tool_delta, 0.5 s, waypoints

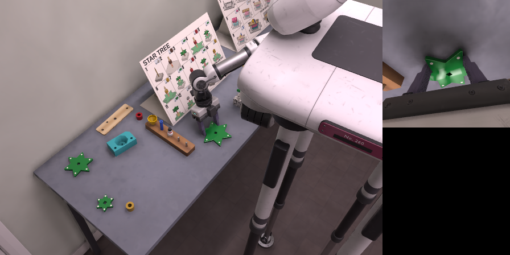R 63 1131 948, 20 96 -21, 72 0 69, 66. Base. Camera 1948, -1 77 64, 100 1 0

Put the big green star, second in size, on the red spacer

R467520390501500504490 B500500500
